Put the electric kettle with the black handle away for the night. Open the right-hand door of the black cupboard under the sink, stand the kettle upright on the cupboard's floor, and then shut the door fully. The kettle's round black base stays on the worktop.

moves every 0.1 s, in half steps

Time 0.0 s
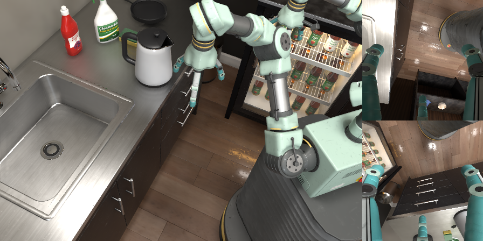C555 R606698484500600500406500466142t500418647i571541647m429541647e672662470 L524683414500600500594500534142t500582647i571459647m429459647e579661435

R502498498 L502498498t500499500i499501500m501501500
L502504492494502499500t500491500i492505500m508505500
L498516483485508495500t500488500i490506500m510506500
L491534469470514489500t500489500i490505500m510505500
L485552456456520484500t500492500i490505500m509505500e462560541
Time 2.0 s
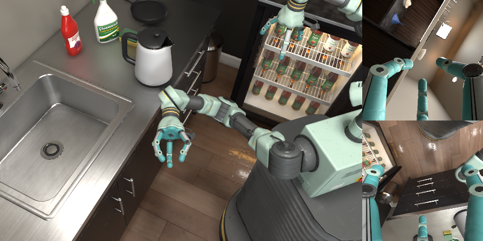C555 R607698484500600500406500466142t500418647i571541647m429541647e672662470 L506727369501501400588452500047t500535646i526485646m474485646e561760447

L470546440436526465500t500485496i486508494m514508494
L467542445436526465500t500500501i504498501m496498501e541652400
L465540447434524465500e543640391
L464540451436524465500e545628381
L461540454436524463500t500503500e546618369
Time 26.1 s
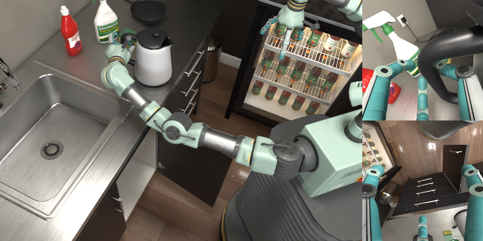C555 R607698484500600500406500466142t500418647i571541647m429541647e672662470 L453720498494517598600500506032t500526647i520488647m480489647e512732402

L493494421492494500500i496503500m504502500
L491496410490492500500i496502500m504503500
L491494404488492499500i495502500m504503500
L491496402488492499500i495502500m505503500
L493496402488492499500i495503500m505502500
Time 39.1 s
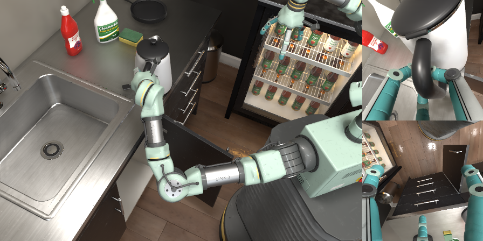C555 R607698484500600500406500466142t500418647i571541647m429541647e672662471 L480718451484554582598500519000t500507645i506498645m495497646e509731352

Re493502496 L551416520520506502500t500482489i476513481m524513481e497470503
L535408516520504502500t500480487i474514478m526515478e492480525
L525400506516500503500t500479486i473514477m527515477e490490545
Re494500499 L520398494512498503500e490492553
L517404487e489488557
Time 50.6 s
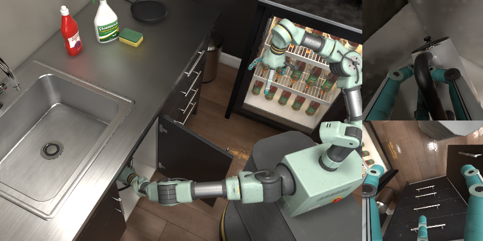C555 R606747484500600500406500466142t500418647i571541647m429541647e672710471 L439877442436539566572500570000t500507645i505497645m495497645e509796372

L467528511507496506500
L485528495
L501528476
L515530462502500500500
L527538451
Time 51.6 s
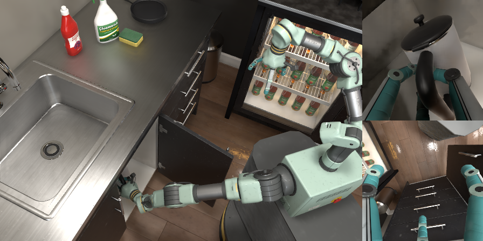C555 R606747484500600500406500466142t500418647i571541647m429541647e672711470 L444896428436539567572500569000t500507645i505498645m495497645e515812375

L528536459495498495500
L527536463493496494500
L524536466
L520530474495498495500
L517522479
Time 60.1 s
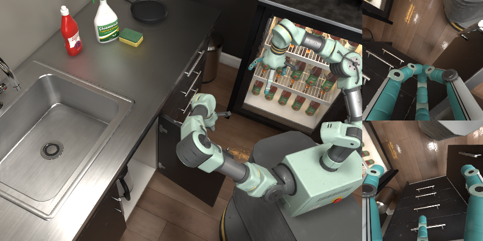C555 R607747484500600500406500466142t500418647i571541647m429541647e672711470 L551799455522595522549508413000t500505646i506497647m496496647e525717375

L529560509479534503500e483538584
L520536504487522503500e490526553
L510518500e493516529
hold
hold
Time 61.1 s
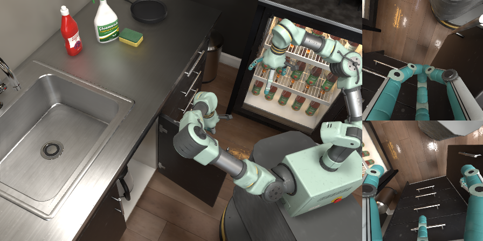C555 R607747484500600500406500466142t500418647i571541647m429541647e672711470 L553806455523597511538502407000t500505646i506497647m496496647e523722385

hold
L497504493495504503500
L493510486490508508500e499506514
L488516479485512511500e497512522
L487518477482514515500e501508525
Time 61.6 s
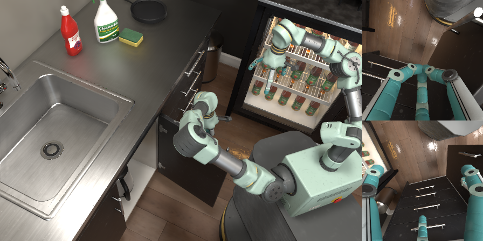C555 R607747484500600500406500466142t500418647i571541647m429541647e672711470 L552808453519598505534498406000t500505646i506497647m496496647e523723387

L487520477482514515500e506502530
L487520477482514516500e505504532
L485520476482516516500e499512531
L484518472482516516500e500512527
L478516460482516515500
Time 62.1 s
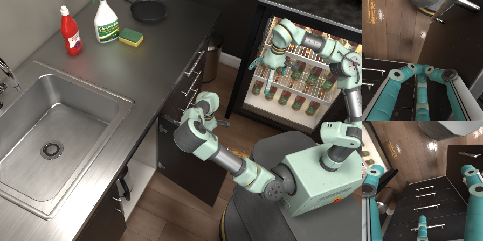C555 R607747484500600500406500466142t500418647i571541647m429541647e672711470 L548813447508599491524489403000t500505646i506497647m496496647e523724392

L473510449482516515500
L465504439482518515500
L459502436482518515500
L453500436484518515500
L450500438484518515500
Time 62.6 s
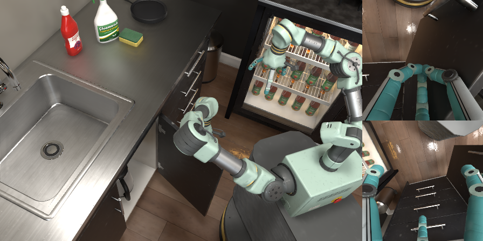C555 R607747484500600500406500466142t500418647i571541647m429541647e672711470 L539814435496598479513479403000t500505646i506497647m496496647e523723389

L446500441484518515500e489506475
L443500444484518515500e489508475
L440500450484518515500e489510477
L439500452486520515500
L436500457486520515500
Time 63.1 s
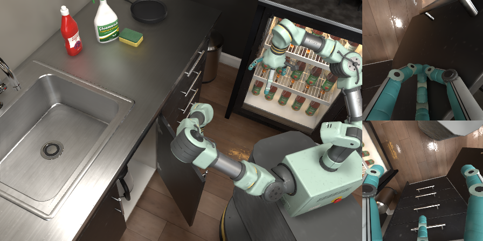C555 R607747484500600500406500466142t500418647i571541647m429541647e672711470 L527815424483594470503470405000t500505646i506497647m496496647e521724383

L435500461488522516500
L432502464488522516500
L429500468488522516500
L428500474488520516500
L429500478490520516500
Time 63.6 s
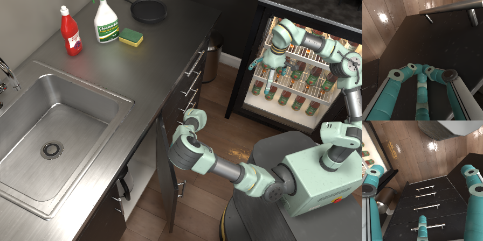C555 R607747484500600500406500466142t500418647i571541647m429541647e672711470 L512815417468589466492462408000t500505646i506497647m496496647e519727378

L432500483491518514500
L435500488493518513500
L439500490493516513500
L442500495495516513500
L448500496495514511500
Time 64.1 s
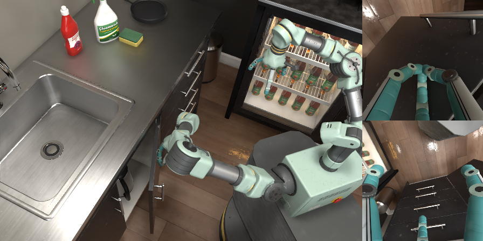C555 R607747484500600500406500466142t500418647i571541647m429541647e672711470 L498816415457584467485457411000t500505646i506497647m496496647e517730375

L451500499495514511500
L455500500496512509500e489524495
L458500503496512509500e488524497
L460498503498510508500e488524497
L464498504498510508500e492518500
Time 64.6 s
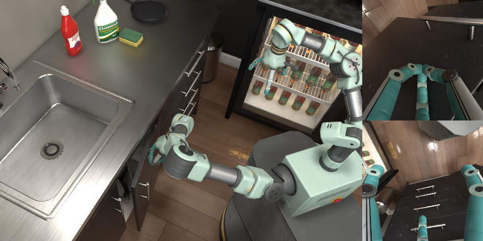C555 R607747484500600500406500466142t500418647i571541647m429541647e672711470 L488817416449580468480453414000t500505646i506497647m496496647e515734373

L466498505498508508500e492518500
L470498506499508506500
L472498508497506505500
L474498508499506506500
L476498507499506506500
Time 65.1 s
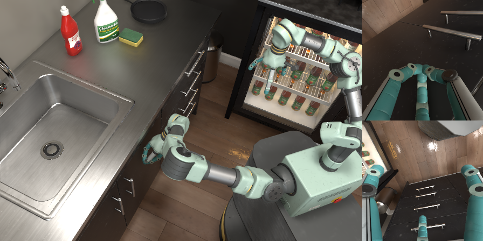C555 R607747484500600500406500466142t500418647i571541647m429541647e672711470 L482817417445578470478451416000t500505646i506497647m496496647e514737373

L478496505
L485496503500504502500
hold
hold
hold
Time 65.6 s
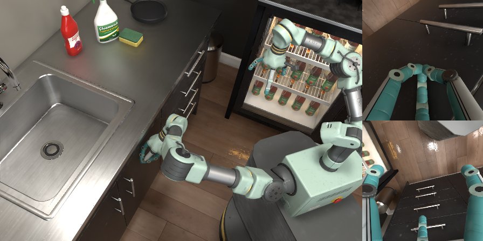C555 R607747484500600500406500466142t500418647i571541647m429541647e672711470 L479817418442577471476451416000t500505646i506497647m496496647e513738373

L523492491t500477484m529518474
L546486479498500500500t500487490i481511484m519512483
L571478467497500497500t500507498i501499496m498500496
L585472460497500497500t500519501i516490500m482491500e518462485
L589472458497498497500t500516501i518489501m481489501e519460490
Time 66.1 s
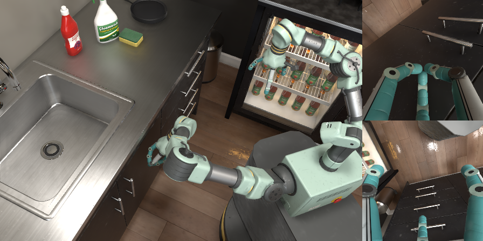C555 R607747484500600500406500466142t500418647i571541647m429541647e672711470 L490814413443577470476450417014t500517646i512493645m488493645e515734371

L585474460497498497500t500516501
L571478467497498497500t500508500
L558482472497500497500
L539488482
hold
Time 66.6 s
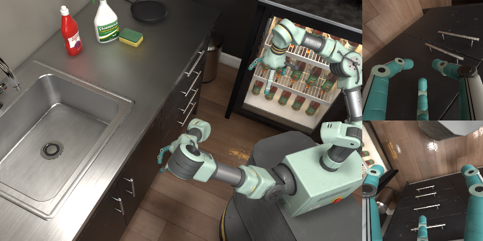C555 R607747484500600500406500466142t500418647i571541647m429541647e672711470 L502811407444577469475449418040t500528646i524486647m476486647e519726369

hold
hold
hold
hold
hold
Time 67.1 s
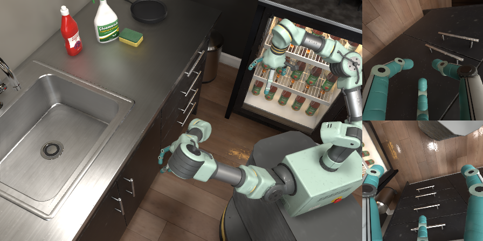C555 R607747484500600500406500466142t500418647i571541647m429541647e672711470 L503811407445577469475449418040t500528646i524486647m476486647e519726369

hold
hold
hold
hold
hold
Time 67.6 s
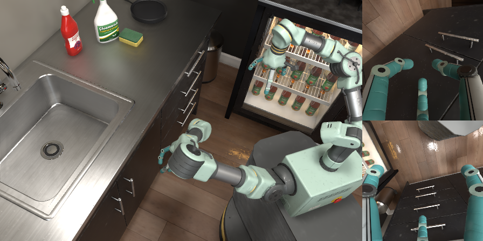C555 R607747484500600500406500466142t500418647i571541647m429541647e672711470 L503811407445577469475449418040t500528646i524486647m476486647e519726369

done
